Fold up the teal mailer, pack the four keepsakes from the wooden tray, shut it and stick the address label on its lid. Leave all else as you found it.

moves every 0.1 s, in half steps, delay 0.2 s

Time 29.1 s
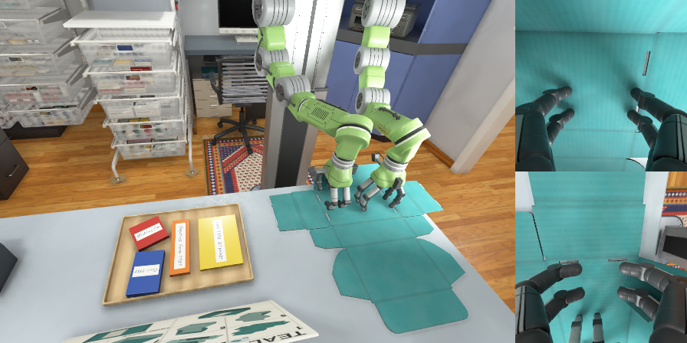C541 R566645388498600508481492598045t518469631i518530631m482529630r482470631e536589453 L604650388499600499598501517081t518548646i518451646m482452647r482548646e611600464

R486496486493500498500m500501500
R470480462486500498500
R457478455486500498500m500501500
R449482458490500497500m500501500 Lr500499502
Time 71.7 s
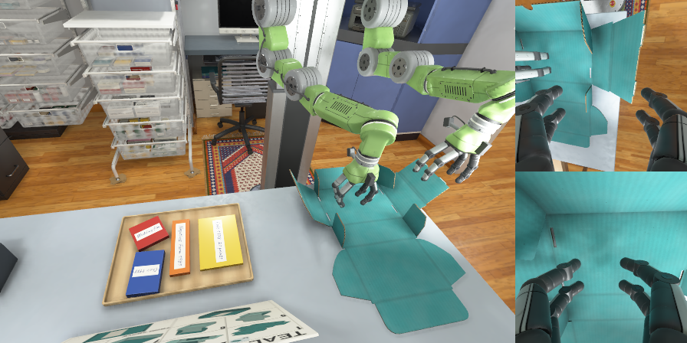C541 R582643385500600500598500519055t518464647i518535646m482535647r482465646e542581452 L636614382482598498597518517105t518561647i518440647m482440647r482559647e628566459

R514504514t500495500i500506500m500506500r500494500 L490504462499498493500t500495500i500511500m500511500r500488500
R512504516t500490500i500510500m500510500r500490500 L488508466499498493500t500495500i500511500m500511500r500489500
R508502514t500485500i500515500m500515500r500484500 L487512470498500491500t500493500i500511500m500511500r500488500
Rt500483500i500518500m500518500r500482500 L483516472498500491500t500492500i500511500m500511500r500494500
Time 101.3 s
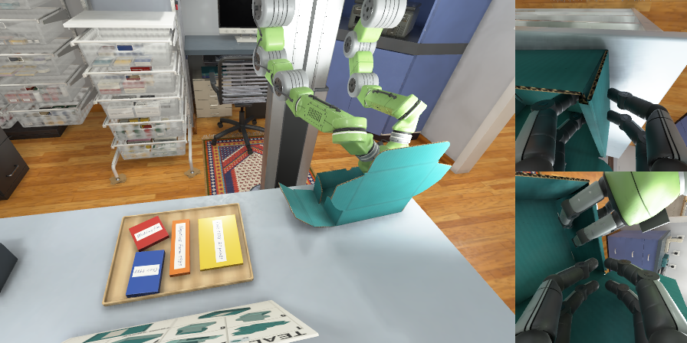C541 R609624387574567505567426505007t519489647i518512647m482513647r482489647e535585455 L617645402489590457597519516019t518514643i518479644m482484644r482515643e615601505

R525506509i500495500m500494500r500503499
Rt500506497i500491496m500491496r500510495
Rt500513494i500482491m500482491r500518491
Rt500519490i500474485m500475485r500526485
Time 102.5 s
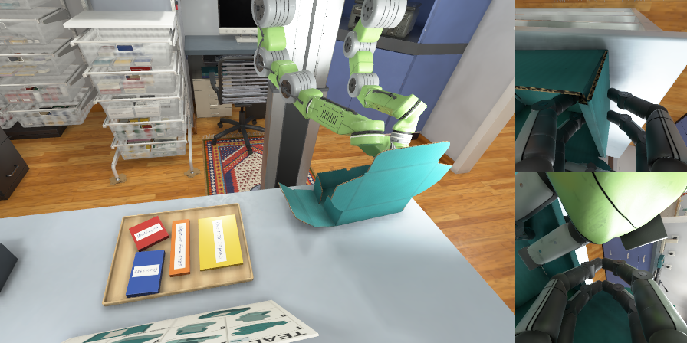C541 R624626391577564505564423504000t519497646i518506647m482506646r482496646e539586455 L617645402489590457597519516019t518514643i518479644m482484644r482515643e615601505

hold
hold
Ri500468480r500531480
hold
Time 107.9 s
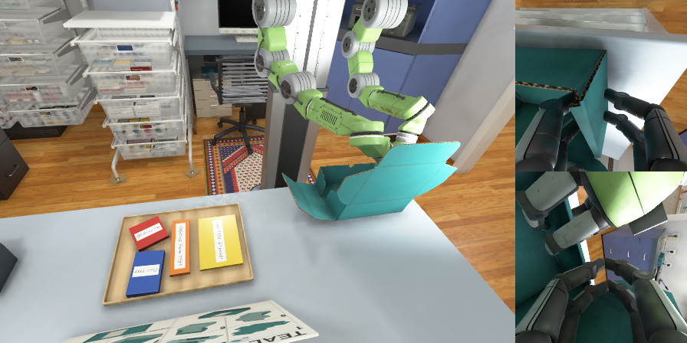C541 R624626389577564504564423504000t519500645i518508647m482511648r482504643e539586455 L619645403480587455594530515004t518510641i518490642m482490642r482509642e616602506

R505520503500504500500 L497506502504500486500
R505520503500504500500 L497508502503500488500
R502520503 L497508502501500492500
R500520503
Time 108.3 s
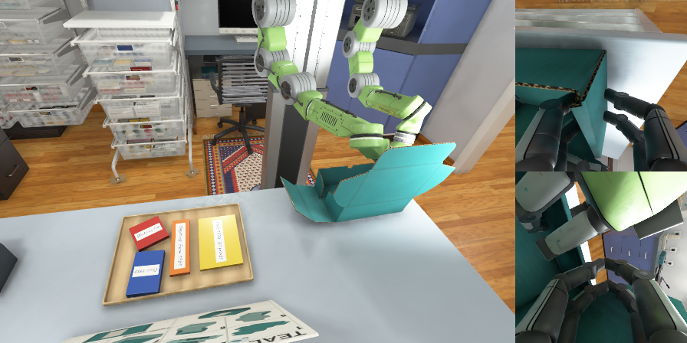C541 R624629389577564502564423502000t519500645i518508647m482511648r482504643e539587456 L619645403486589457596522516004t518509641i518490642m482490642r482509642e615602506

R498520501 L500508503502500499500
R500524500 L500510503
R500530500i500457469 L500512503502500499500r500474484
R500536500501500502500 L501512502502500499500
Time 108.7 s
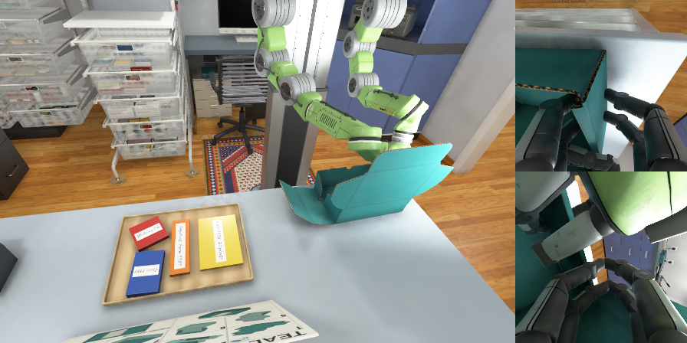C541 R625631389577564501564423502000t519500645i518508647m482512648r482505642e539588456 L619645403489590457597519516003t518509641i518490642m482490642r482509642e615601506

R498540501i500456467m500453465
R498544501 L498514501502502499500
R497548502 L498514501502502496500
R497552502
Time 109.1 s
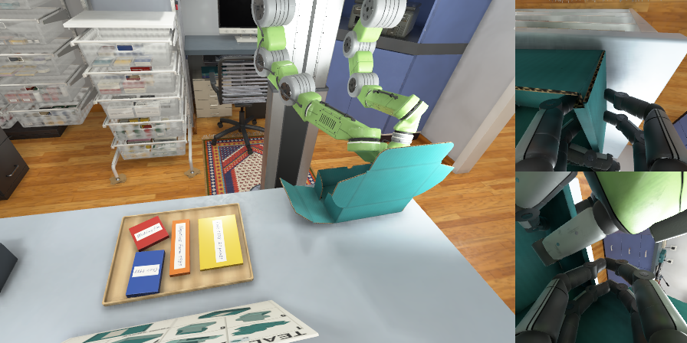C541 R625632389577563500563423503000t519501644i518509647m482512649r482505642e539588456 L619646403490590458597518516003t518509641i518490642m482490642r482509642e615601505

R497556502t499523484
R495560504
R498560504
hold
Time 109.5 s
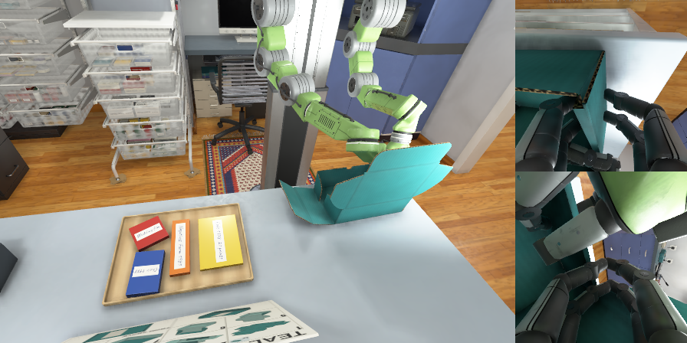C541 R624632389577563500563423503000t519503643i518510648m482514649r482507642e539589455 L619646403492590458597516515003t518509641i518489642m482490642r482509642e615601505

hold
R497544505
R497528505
R497514505
R497500505t499519486i500457470m500453468r500525479
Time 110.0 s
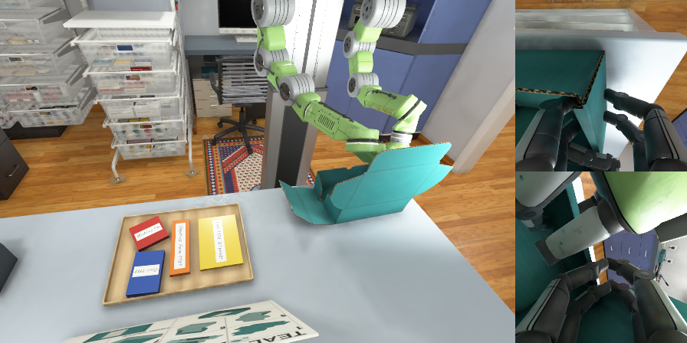C541 R624632389577563500563423503000t519503643i518511648m482514649r482507642e539589456 L619646403492590458597516515003t518509641i518489642m482490642r482509642e615602505

R497482505t499519487i500458472m500455470r500524480 Lm500527483
R497464502t500522485i500457469m500454468r500528477
R483450501t500525482i500456466m500453465r500531474
R460444498t500524483i500457468m500454466r500530475
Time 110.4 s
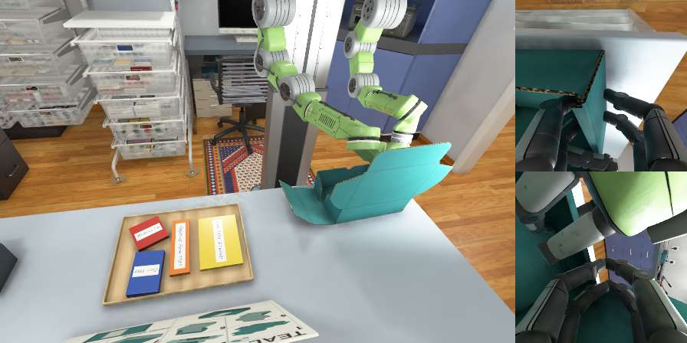C541 R623630389576564501564423502000t519500644i518509648m482512649r482504643e539588456 L619646403491590458597516515003t518509641i518489642m482490642r482509641e615602505

R426458497500498503500
R398476496499496508500m500454467r500530476
R381484494498494514500t499516490i500466478m500463477r500520485
R378484494498492520500t499504497i500483491m500480490r500504497 L498514501
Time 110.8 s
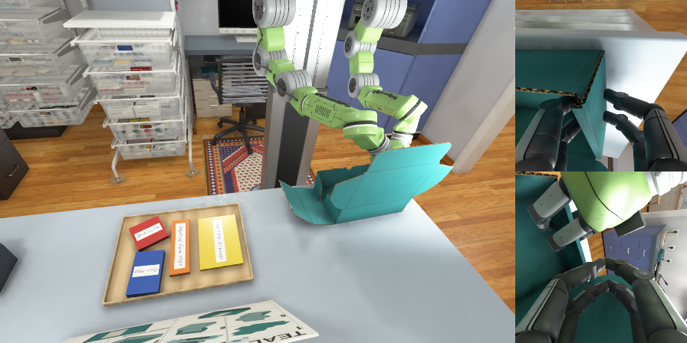C541 R616620389576565501565424502000t519500644i518509648m482512648r482504643e535586458 L619646403491590458597517515003t518508641i518489642m482490642r482509641e615602505

R379484496497492525500t499488502i500503499m500500498r500485504 L500512497
R381484497497492525500t500493502i500500499m500497498r500489504 L499510493501502502500
R385488493497492525500t500491502i500506500m500503499r500486504 L501508489500504500500
R389492491498492527500t500496501i500503500m500502500r500494501 L502506486500504500500
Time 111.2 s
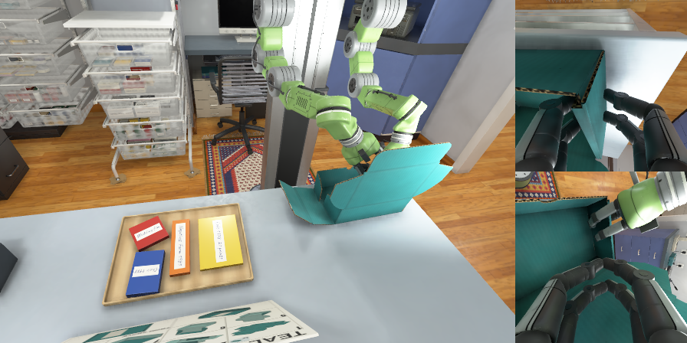C541 R591616388568574502573432507000t518496645i518508647m482511648r482500643e528583460 L619646403491590458597516515003t518509641i518489642m482490642r482509641e615601505

R389492491498492527500t500492500i500508500m500508500r500491500e480478485 L504508486500504500500
R387496495500492526500t500498500i500502500m500502500r500498500e479486486 L503508488500504500500
R383498493500492526500t500494500i500507500m500506500r500493500e478484485 L504508489500504500500
R383502490498492527500t500498500i500503500m500502500r500497500e479482483 L504508492501504502500
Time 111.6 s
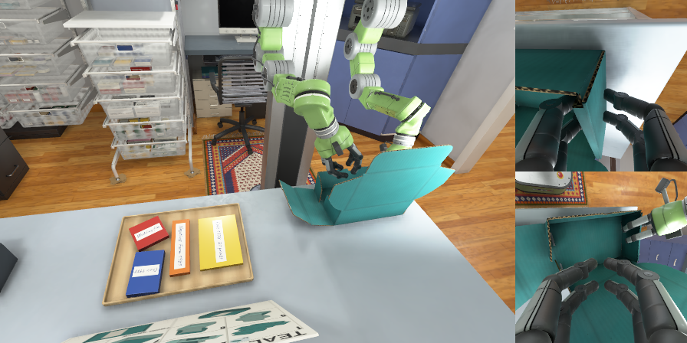C541 R568614387554584504583446512010t518487647i518512646m482513647r482488646e523578459 L619646400490590458598516513003t518509641i518489642m482490642r482509641e616601502

R384506485498492527500t500493500i500508500m500508500r500492500 L503512495
R387512482500494526500t500489500i500511500m500512500r500489500 L502518499500502500500
R388524481499496518500t500489500i500512500m500512500r500488500 L501522502
R388538484500498510500 L500524503
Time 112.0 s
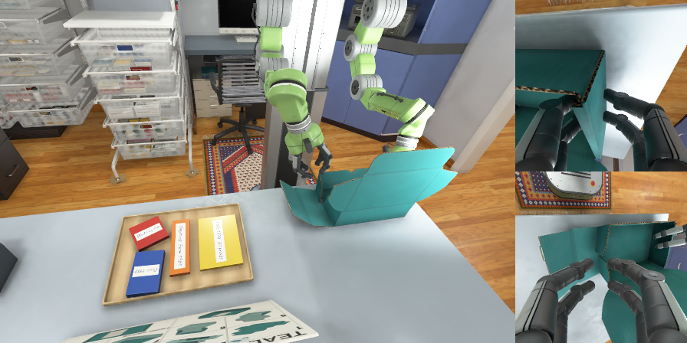C541 R544614385539592505590461517021t518481647i518518646m482518647r482482646e518576457 L620646398489591459598517510003t518509641i518489642m482490642r482509641e616601499

R391550484
R402552483t500499500 Lt501487493i500527484
R439540490500500503500
R476518496 L501524502
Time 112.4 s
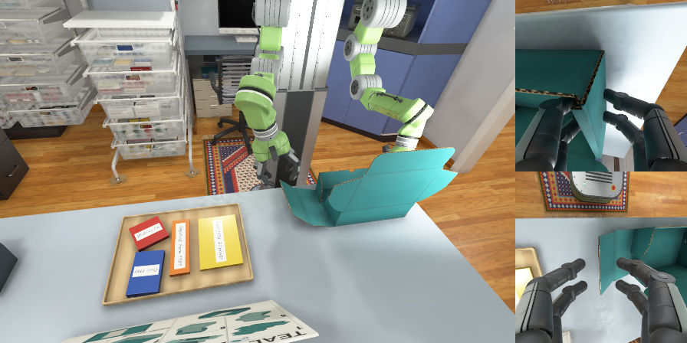C541 R521620381532595506593468518043t518471647i518530646m482529647r482470647e511577452 L620646398489590458598516510003t518508640i518489642m482490642r482509641e616601499

hold
hold
hold
L500524503
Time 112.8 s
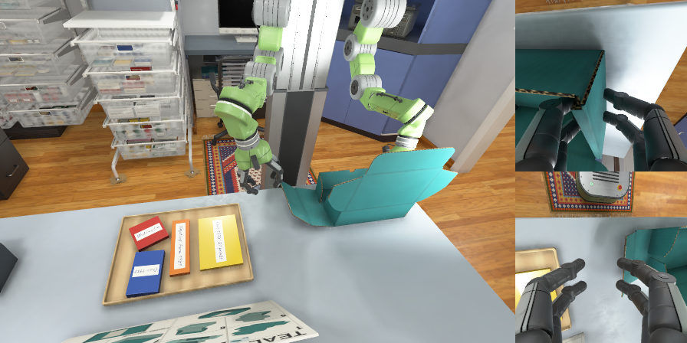C541 R512625380531595506593468518044t518470647i518530646m482530647r482470647e508579451 L620646398489590458598516510003t518508640i518489642m482490642r482509641e616601499

R502508499
R505510496
hold
hold
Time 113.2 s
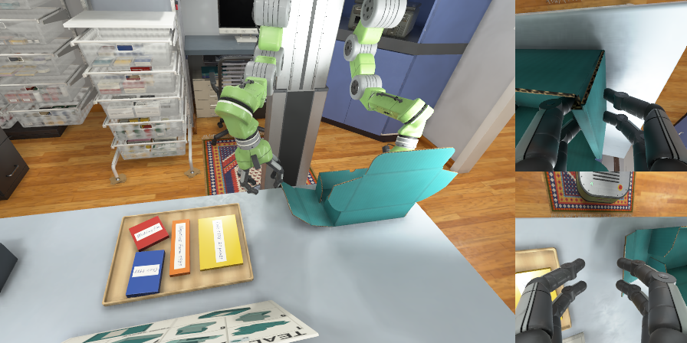C541 R513625380531595506593469518044t518470647i518530646m482530647r482470647e508579451 L620646397489590458598516510003t518508640i518489642m482490642r482509641e616601499

hold
R502540503
R504572505
R506590508500502497500e501556512 Le500502500
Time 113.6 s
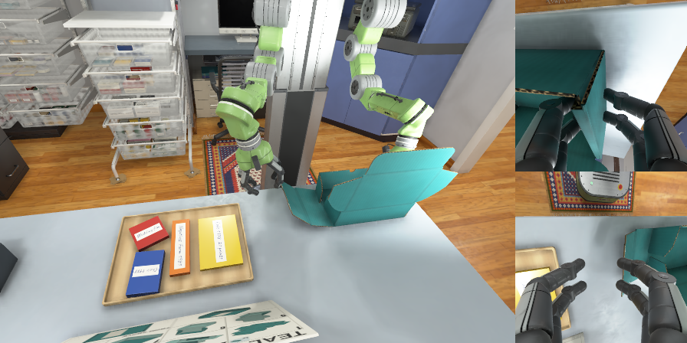C541 R513625379531595506593469519044t518470647i518530646m482530647r482470647e508579451 L620646397489590458598516510003t518508640i518489642m482490642r482509641e616601499

R512580506499502496500t500497500i500502500m500502500r500498500
R526554507501502494500
R541522506499500493500m500502500
R543492507501500494500t500497500i500503500m500503500r500497500
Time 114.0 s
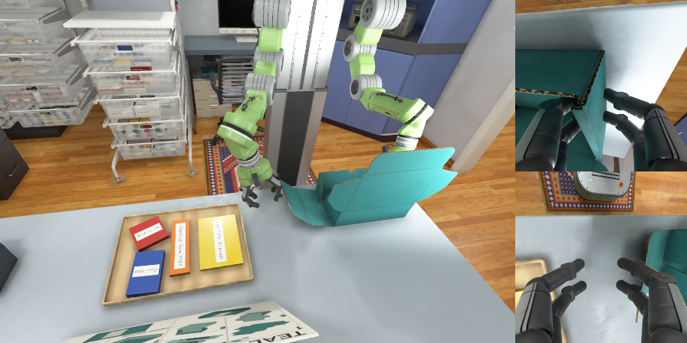C541 R515641381533594506592466518046t518469647i518531646m482531647r482469647e509588452 L620646397489590458598516510003t518508640i518489642m482490642r482509641e616601499

R539474508501500494500t500498500i500503500
R538464506501500494500t500497500i500505500m500504500r500496500
R541468506i500503500
R542466505500500497500
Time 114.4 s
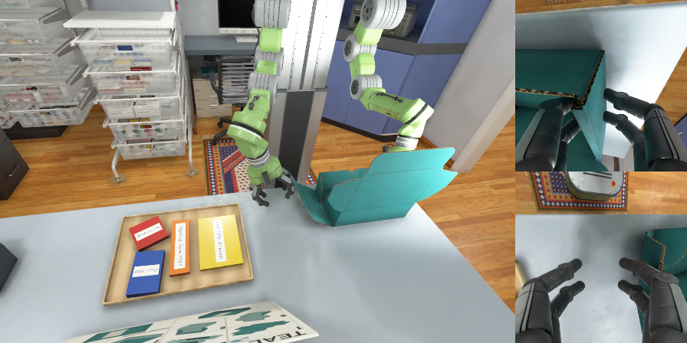C541 R523637382537593506591462517051t518466647i518533646m482533647r482466647e511588454 L620646397489590458598516510003t518508640i518489642m482490642r482509641e616601499

R545466508i500502500
R546468510502500496500
R550472512
R555480512502500496500
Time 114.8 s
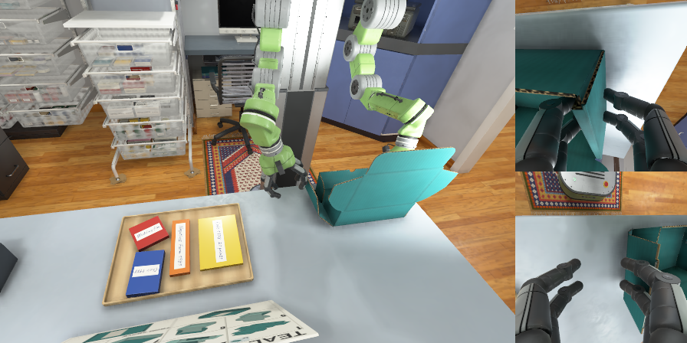C541 R530630383538592506591461517055t518464647i518535646m482535647r482464646e514585456 L620646397489590458598516510003t518508640i518489642m482490642r482509641e616601499

R560486511
R561492510502500496500
R562494507
R563502509
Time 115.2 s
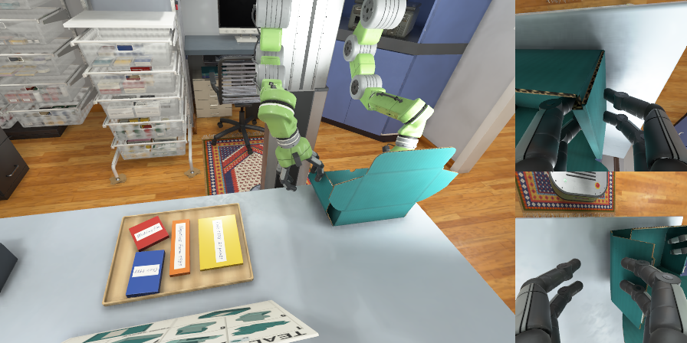C541 R543624386540591507590459517055t518464647i518536646m482536647r482464646e517582457 L620646397489590458598516510003t518508640i518489642m482490642r482509641e616601499

R561506510
R559514510i500502501
R553522509
R543530507501500494500
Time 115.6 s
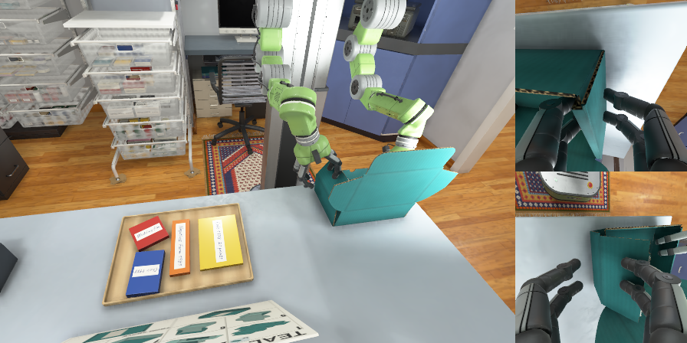C541 R555623388541591507589458517055t518464647i518536646m482535647r482464646e521582458 L620646397489590458598516510003t518508640i518489642m482490642r482509641e616601499

R535534506t500498500i500504500m500502500r500498500
R525536506498500501500i500505500
R519536505497500512500i500505500
R514540504496500524500i500504500m500502500
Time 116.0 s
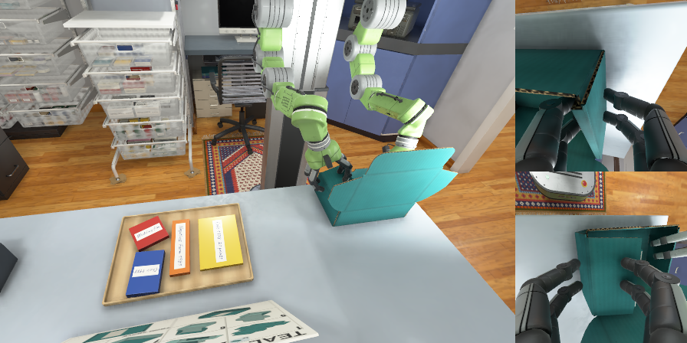C541 R564628389543590508588456517057t518463647i518536647m482536647r482463646e523585459 L620646397489590458598516510003t518508640i518489642m482490642r482509641e616601499

R512542503495500529500t500502500i500498500m500499500r500502500
R506542501495500527500t500504499i500494499m500495499r500505499
R500542500495500522500t500511498i500484498m500484498r500515498
R497542500495500517500t500510498i500485497m500484497r500515497
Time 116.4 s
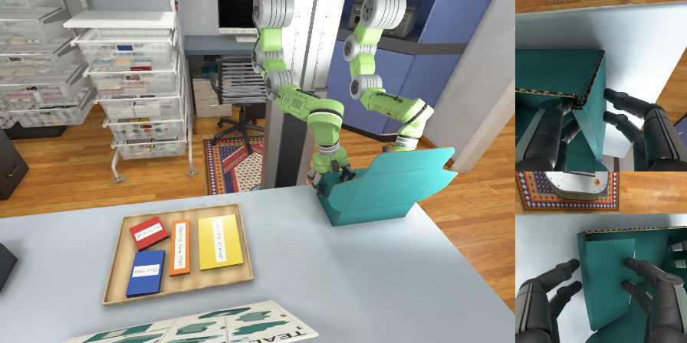C541 R566635390529596505594471518059t518464647i518539647m482537646r482463646e527587460 L620646397489590458598516510003t518508640i518489642m482490642r482509641e616601499

R493542498497500510500t500506499i500492499m500491499r500507499
R490538497500500497500t500503500m500495500r500505500
R488532497500500487500t500505500i500495500m500493500r500507500
R484522500489500489500t500506499i500494499m500492499r500507499
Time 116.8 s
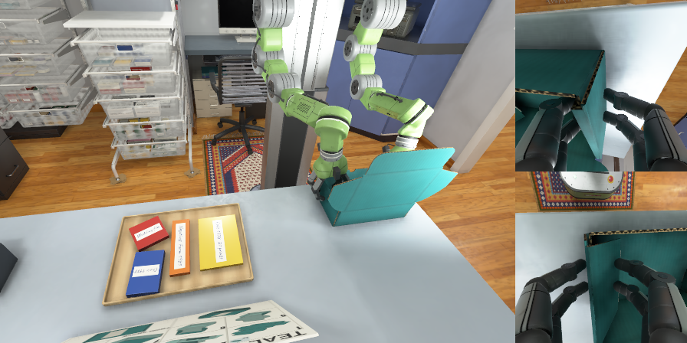C541 R565642390519598503596480518037t518473645i518526645m482525645r482474645e529589460 L620646397489590458598516510003t518508640i518489642m482490642r482509641e616601499

R484514502473500495500t500506499i500492499m500491498r500508499
R487506506464500500500t500506499i500491498m500489497r500508498
R487504506464502500500t500506499i500489498m500488497r500508498
R487506506478500497500t500505499i500488497m500487496r500506498
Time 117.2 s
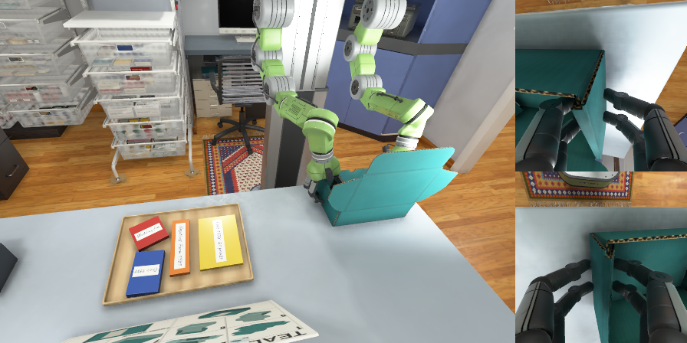C541 R563644389526596492595476521028t518480644i518524645m482522645r482482644e526594466 L620646397489590458598517510003t519508640i518489642m482490642r482509641e616601499

R488506501491498495500t500504499i500487497m500487496r500506498
R492506499499498493500t500503499i500486496m500486495r500506498 Lr500476486
R493506498501498492500t500503499i500485495m500485495r500507498
R490504497501498492500t500503499i500484495m500485494r500508497
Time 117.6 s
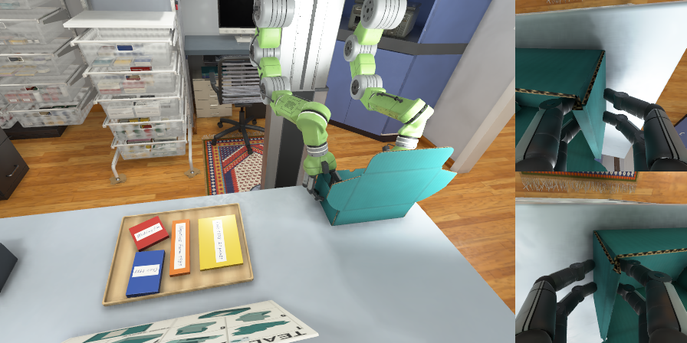C541 R562644390528594479594477524022t518485643i518523645m482520645r482486643e523599476 L620646397489590458598517510003t518508640i518489642m482489642r482508641e616601499

R490504497501498492500t500504499i500483494m500484494r500509497
R493504498501498494500i500482494m500482493r500509497
Rt500504499i500481493m500481492r500510496
Rt500504498i500480492m500480491r500511495
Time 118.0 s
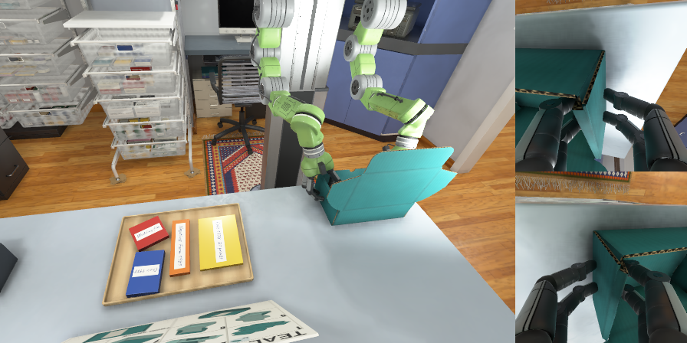C541 R561644390534592481592471525018t518487643i518521645m482519645r482488642e522599476 L620646397489590458598517510003t518508640i518489642m482489642r482508641e616601499

Rt500505498i500480492m500480491r500512495
Rt500505498i500479491m500479490r500513495
Rt500506497m500478489r500513494
Rt500506497i500479490m500478489r500514494
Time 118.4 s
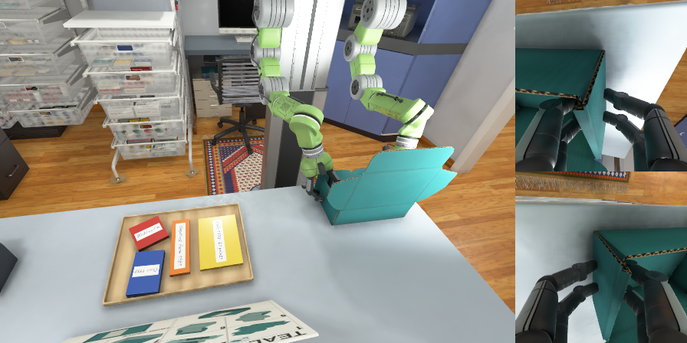C541 R561644390535592481592470526013t518489642i518518645m482516645r482489642e522599476 L620646397489590458598517510003t518508640i518489642m482489642r482509641e616601499

Rt500507497i500478489m500477488r500515493
Ri500478489m500476487r500516493
Rt500507497i500477489m500476487r500517493
Ri500477488m500475486r500517492
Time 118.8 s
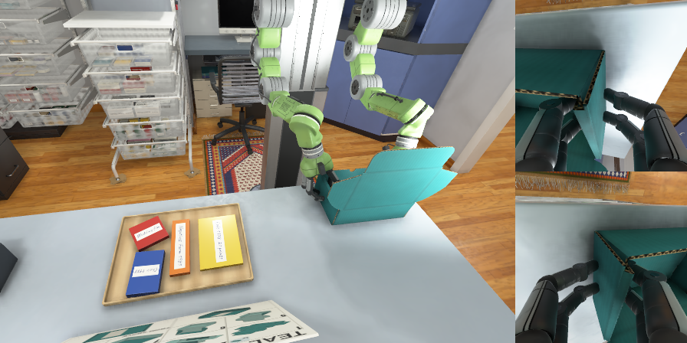C541 R561644390535592481592470526010t518490641i518516644m482515645r482490641e522599476 L620646397489590458598517510003t519508640i518489642m482489642r482509641e616601499

Rt500508497i500477488m500475486r500518492
Rt500508496i500477488m500475485r500518491
Rt500508496i500477487m500474484r500519490
Rt500509495i500476486m500473483r500520489
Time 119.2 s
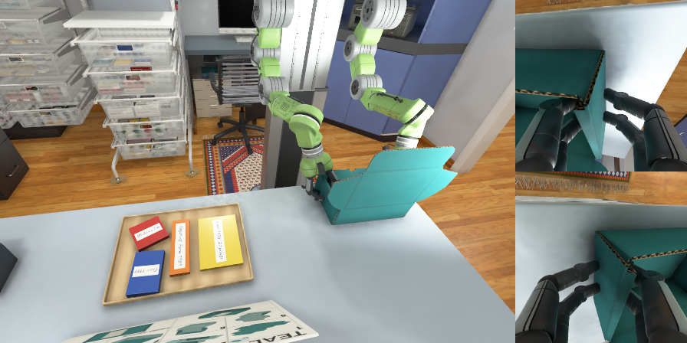C541 R561644390535592481592471526005t518492641i518514644m482513644r482492641e522599476 L620646397489590458598517510003t519508640i518489642m482489642r482509641e616601499

Ri500475486m500472483r500521489
Rt500510495i500475485m500471482r500522489
Ri500474484m500471481r500522488
Rm500470481r500523488
